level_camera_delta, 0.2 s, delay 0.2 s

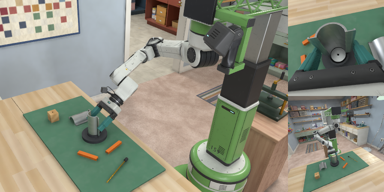R -170 759 1009, -63 58 -53, -64 0 77, 83. Base. Camera 840, 3 51 86, 100 -7 0

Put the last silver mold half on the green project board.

R500490500500500500480 B500500500
